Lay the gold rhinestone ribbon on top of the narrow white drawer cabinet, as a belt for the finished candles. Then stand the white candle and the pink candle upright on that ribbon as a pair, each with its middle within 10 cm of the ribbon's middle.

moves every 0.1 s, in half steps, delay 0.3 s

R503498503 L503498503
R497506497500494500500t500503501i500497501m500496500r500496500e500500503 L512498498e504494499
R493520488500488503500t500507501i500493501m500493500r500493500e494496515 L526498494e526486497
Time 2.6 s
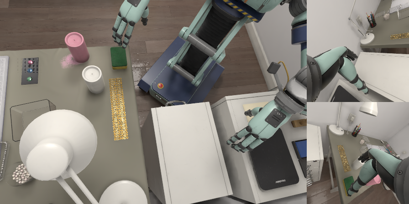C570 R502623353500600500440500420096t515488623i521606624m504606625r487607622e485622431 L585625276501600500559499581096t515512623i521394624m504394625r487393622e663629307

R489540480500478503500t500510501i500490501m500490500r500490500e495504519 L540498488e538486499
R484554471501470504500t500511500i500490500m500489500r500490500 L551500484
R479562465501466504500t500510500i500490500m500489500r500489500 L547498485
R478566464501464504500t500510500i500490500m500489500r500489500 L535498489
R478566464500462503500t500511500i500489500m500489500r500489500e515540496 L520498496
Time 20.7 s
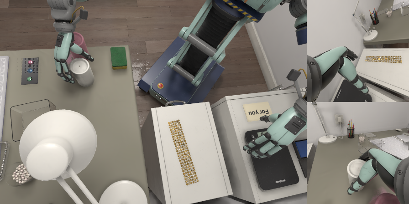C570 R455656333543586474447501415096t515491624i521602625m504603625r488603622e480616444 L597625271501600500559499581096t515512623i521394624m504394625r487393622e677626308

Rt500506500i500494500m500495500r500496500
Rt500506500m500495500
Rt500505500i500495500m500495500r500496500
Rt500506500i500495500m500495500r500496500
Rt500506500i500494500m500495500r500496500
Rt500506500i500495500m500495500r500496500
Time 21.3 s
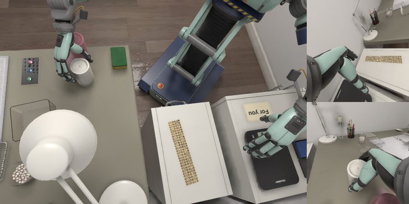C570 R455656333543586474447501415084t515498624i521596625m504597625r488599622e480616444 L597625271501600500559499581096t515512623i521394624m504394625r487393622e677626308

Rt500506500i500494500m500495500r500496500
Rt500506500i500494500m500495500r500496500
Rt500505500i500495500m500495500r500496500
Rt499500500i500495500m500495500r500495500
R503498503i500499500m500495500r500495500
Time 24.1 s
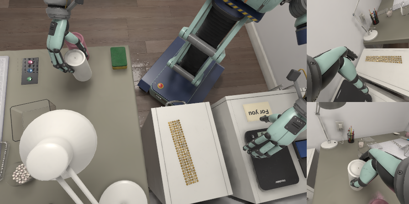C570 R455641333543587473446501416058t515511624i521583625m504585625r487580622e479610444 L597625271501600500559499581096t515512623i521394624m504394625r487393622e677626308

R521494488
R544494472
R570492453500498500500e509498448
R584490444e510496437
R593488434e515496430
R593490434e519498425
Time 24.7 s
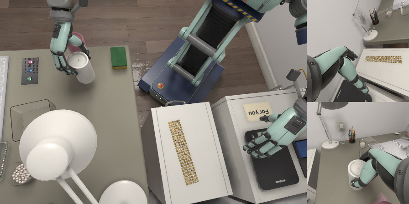C570 R461641328543587474446501416058t515511624i521583625m504585625r487580622e480610440 L597625271501600500559499581096t515512623i521394624m504394625r487393622e677626308

R592492435498498501500e522500420
R588494440e524500423
R591496441
R594498438501498502500
R591498438
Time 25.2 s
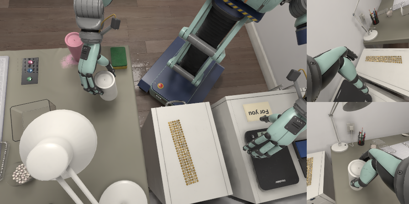C570 R485640310543587474447500415058t515511624i521583625m504585625r487580622e483608426 L597625271501600500559499581096t515512623i521394624m504394625r487393622e677626308

R592498435
R590502436
R588502437e558498413
R590506436e565498415
R588508437500498503500e573504416
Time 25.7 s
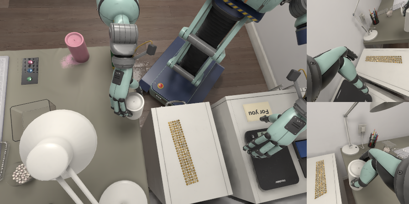C570 R509641293543587475448501414058t515511624i521583625m504585625r487580622e493608407 L597625271501600500559499581096t515512623i521394624m504394625r487393622e677626308

R590512439r501495499e582508417
R591512441e589506419
R591512441e597504425
R586510444498498501500e604498428
R583516447e613496433
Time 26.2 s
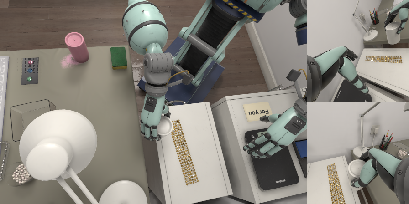C570 R533644275542588476449501414058t515511624i521583625m504585625r487580622e510607388 L597625271501600500559499581096t515512623i521394624m504394625r487393622e677626308

R576524453e622504438
R560540469e611522452
R541550487500500500500
R520550502
R510536510
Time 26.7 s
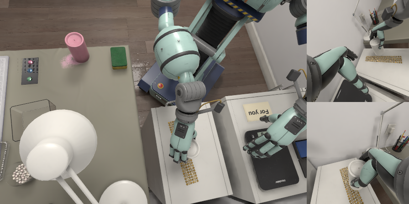C570 R555650259542588477451501413058t515511624i521583625m504584625r487580622e535607374 L597625271501600500559499581096t515512623i521394624m504394625r487393622e678625308

R504528515
R506518516500500500500e532506492
R503504516e526496491
hold
hold
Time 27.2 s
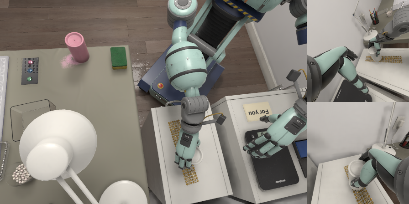C570 R559663256543588477451502413058t515511624i521583625m504584625r487580622e544612372 L597625271501600500559499581096t515512623i521394624m504394625r487393622e678626308

hold
R503498516t501518498i499489499m500494499r501498500
R504500517t500502500i500499500m500499500r500499500
R504498517t500499500i500501500m500501500r500501500
hold
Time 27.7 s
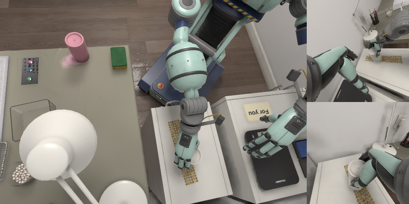C570 R559664256543588477451502413058t515510624i521583625m504584625r488579622e545611372 L597625271501600500559499581096t515512623i521394624m504394625r487393622e677626308

Rt499501500i500501500m500501500r500502500
R504494517t499501500i500501500m500501500r500502500
R504492517t499498500i500505500m500505500r500505500
R501488517t499493500i500509500m500509500r500510500
R491470520t499490500i500510500m500510500r500512500
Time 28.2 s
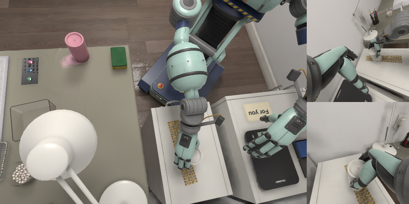C570 R559664256543588478451502413064t516507624i521585625m504586625r487581622e545611372 L597625271501600500559499581096t515512623i521394624m504394625r487393622e677626308

R480450527498502501500t500490500i500510500m500510500r500512500
R471434531t500491500i500507500m500510500r500510500
R465426536i500507500m500508500r500509500e448466519
R454434548i500503500m500504500e436464527
R443446557m500499500
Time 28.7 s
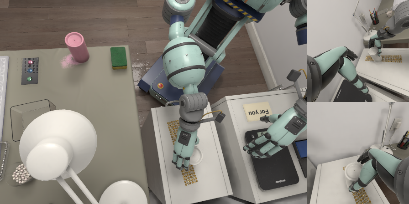C570 R555655258542588477450501413091t515494624i521599625m504600625r487597622e534606374 L597625271501600500559499581096t515512623i521394624m504394625r487393622e677626308

R432464569
R426480577
R423484579499500498500e426500561
R427484578
R426484579
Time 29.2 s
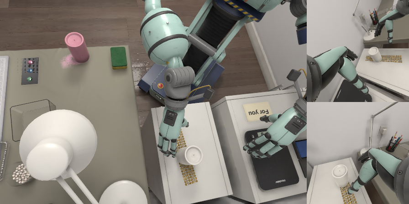C570 R538643273542588476450500414096t515492624i522602625m504603625r487603622e510597388 L597625271501600500559499581096t515512623i521394624m504394625r487393622e678625308

R426484577
R423490576502500499500
R426490577e462506557
R424490578e466504559
R426490577500500500500e470510561
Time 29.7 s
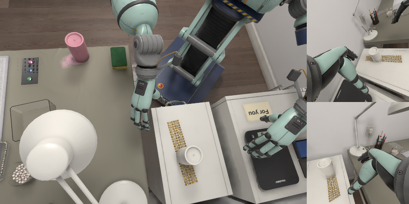C570 R517639293542587475449500414096t515492624i522602625m504603625r487603622e492596409 L597624271501600500559499581096t515512623i521394624m504394625r487393622e677626308

R424494578e474514560
R426490574
R426494577
R427494578
R427496581500502500500
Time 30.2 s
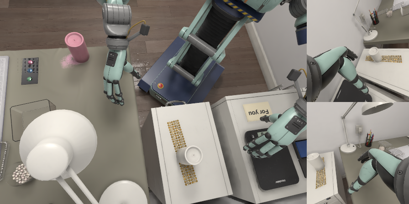C570 R497637311542587475449500414096t515492624i522602625m504603625r487603622e483595426 L597624271501600500559499581096t515512623i521394624m504394625r487393622e677626308

R425498582e493512555
R425500582500500497500e496510545
R424500581e497512541
R427500578
R426500579
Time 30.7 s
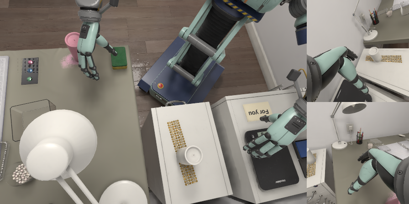C570 R474637334543587475448500414096t515492624i522602625m504603625r487603622e478598451 L597624271501600500559499581096t515512623i521394624m504394625r487393622e677626308

R423500579500502500500
R423500579
R427500575
R434500570e499502498
R450500552
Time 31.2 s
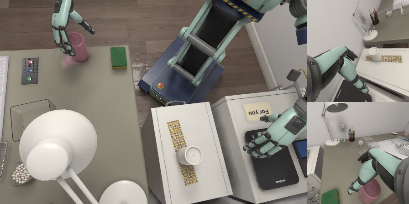C570 R453637354543586474448500415096t515492624i522602625m504603625r487603622e478601465 L597625271501600500559499581096t515512623i521394624m504394625r487393622e677626308

R467498535
R487500516500500500500
hold
hold
hold
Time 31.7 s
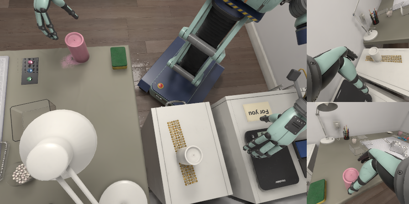C570 R440638366543586474448500415096t515492624i522602625m504603625r487603622e479601469 L597625271501600500559499581096t515512623i521394624m504394625r487393622e677626308

R507516496
R512536490
R517550486
R520556483
R523552487
R522542489
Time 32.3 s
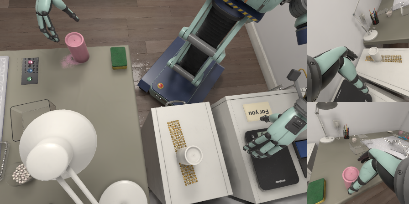C570 R442643364543586474448501415096t515492624i522602625m504603625r487603622e479603468 L597624271501600500559499581096t515512623i521394624m504394625r487393622e677626308

R518530493
R515522496
R509510498
hold
hold
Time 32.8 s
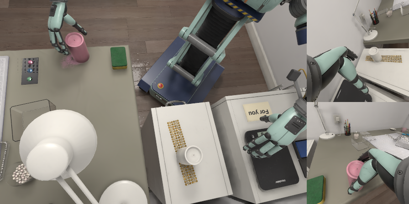C570 R447655361543586474448501415096t515492624i522602625m504603625r487603622e479607467 L597625271501600500559499581096t515512623i521394624m504394625r487393622e677626308

hold
Rt500504500i499496500m500496500r500497500
Rt500505500i499495500m500495500r500496500
Rt500505500i500495500m500495500r500496500
Rt500505500i500496500m500495500r500496500
Rt500505500i500495500m500495500r500496500
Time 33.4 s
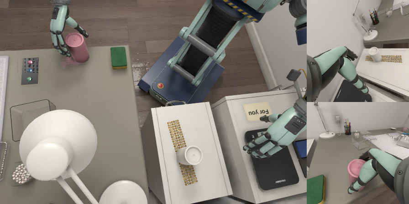C570 R447656360543586474448501415089t515495624i521598626m504599625r487601622e479607467 L597625271501600500559499581096t515512623i521394624m504394625r487393622e677626308

Rt500505500i500496500m500495500r500496500
Rt500505500i500496500m500495500r500495500
Rt500505500i500495500m500495500r500495500
Rt500505500m500495500r500495500
Rt500505500i500496500m500495500r500495500
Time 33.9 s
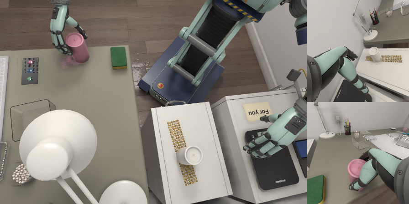C570 R447656360543586474448501415074t515503624i521592625m504592625r487594622e479607467 L597625271501600500559499581096t515512623i521394624m504394625r487393622e677626308

Rt500504500i500495500m500495500r500495500
Rt500504500m499500500r500495500
Rt501500500i500501500r500495500
Rt501512500i500495500m500496500r500495500
R501498502t501524497i500487499m501492499
Rt502533494i500481498m501490498
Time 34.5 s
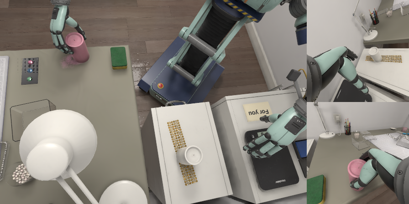C570 R447656360543586474448501415064t515508624i521586625m503588625r488585622e479607467 L597625271501600500559499581096t515512623i521394624m504394625r487393622e677626308

Rm500490498
Rt501532493i499480497m500487498r500495499
R501490502t501531494i499480498
R503478503r500495499
R504458502i499481498r501495500
R504442502e494482474
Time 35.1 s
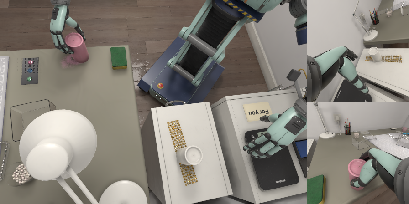C570 R447656360543586474448501415058t516512624i521584625m503586625r487581621e479607467 L597625271501600500559499581096t515512623i521394624m504394625r487393622e677626308

R503436503
R501444504
R501464504
hold
hold
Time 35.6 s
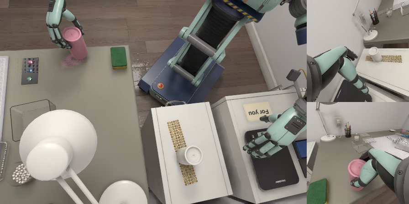C570 R447646360543586474448500415058t515511624i521583625m503585625r488580622e479603468 L597625271501600500559499581096t515512623i521394624m504394625r487393622e677626308

R503496503
hold
R511494494
R528494480
R551494461
R572492446
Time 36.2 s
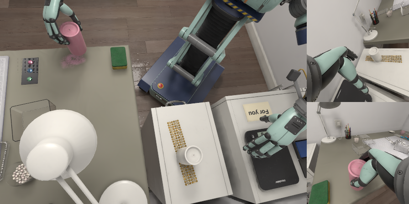C570 R447642360543586474448501415058t515511624i521583625m503585625r488580622e479602468 L597625271501600500559499581096t515512623i521394624m504394625r487393622e677626308

R584490436e493492441
R585490433
R586490432501498502500
R587494436
R587494439
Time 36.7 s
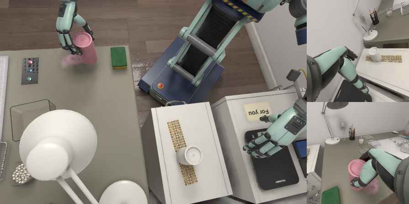C570 R463641347543586474448501415058t515511624i521583625m503585625r488580622e478600461 L597625271501600500559499581096t515512623i521394624m504394625r487393622e677626308

R588496437498500501500e502496423
R587496436e507494414
R586496434e512496410
R586498434500498500500e516498406
R584502436e520504408
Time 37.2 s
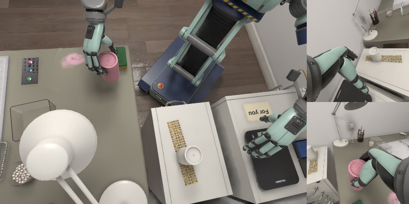C570 R486641329543587475449501414058t515511625i521583625m503585625r488580622e478598445 L597625271501600500559499581096t515512623i521394624m504394625r487393622e677626308

R581504438e524506410
R583506437e530506408
R584506436500500503500e538506401
R586508437e543508405
R587506436
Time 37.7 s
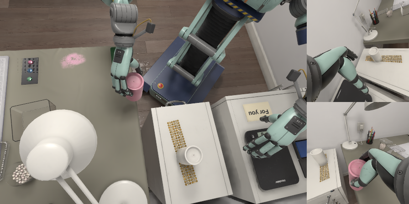C570 R509642311543587476449501414058t515511625i521583625m503585625r488580622e484597424 L597624271501600500559499581096t515512623i521394624m504394625r487393622e678625308

R588506437t501532493m501489499
R585506440
R584512441500498500500e565516415
R581518444e570516419
R576526448e571524429
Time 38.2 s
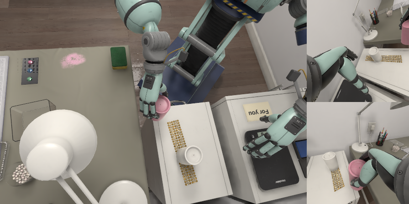C570 R532645293542587476450501414058t515511624i521583625m503585625r488580622e496598402 L597625271501600500559499581096t515512623i521394624m504394625r487393622e677626308

R561538458498500501500e564534442
R538550474e549542459
R520552489e534540475
R512540498e526534481
R508528504
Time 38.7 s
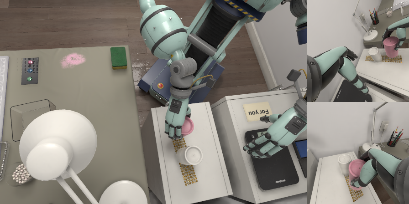C570 R551654278542588477451501413058t515512624i521583625m503585625r488581622e511604387 L597625271501600500559499581096t515512623i521394624m504394625r487393622e677626308

R505520506
R502514506
hold
hold
hold
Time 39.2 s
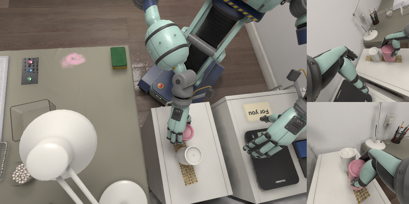C570 R553664277542587476451501413058t515512624i521583626m503585625r488581622e513608386 L597625271501600500559499581096t515512623i521394624m504394625r487393622e678626308

R501504504t500516498i499491499m501494499r500497500
Rt500499500i500499500m500499500r500499500
Ri500501500m500501500r500501500
R501502504i500501500r500502500
Rt499501500i500501500m500502500r500502500
R501500504i500501500r500502500
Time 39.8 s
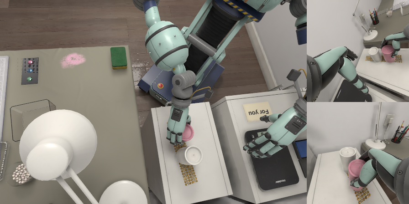C570 R553664277542587476451500413061t516509624i522583625m503585625r487580622e513609386 L597624271501600500559499581096t515512623i521394624m504394625r487393622e678626308

R501498504t499497500i499505500m500505500r500505500
R499492506t499492500i499509500m500508500r500509500
R495476509t498488500i499512500m500510500r500511500
R489458515t499489500i500511500m500510500r500512500
R480442519t500491500m501510500r500511500
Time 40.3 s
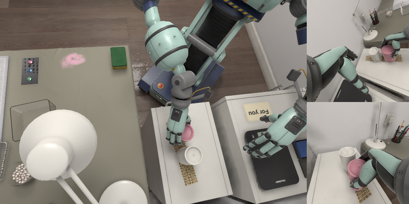C570 R552664277542588477451501413071t516505625i521590626m503591625r487587622e513609386 L597625271501600500559499581096t515512623i521394624m504394625r487393622e678626308

R472432526i500505500r500508500e479468515
R467432535i500502500e471462524
R464436545m500500499e467474530
R462444557m500498500e462478539
R460450564e459484547
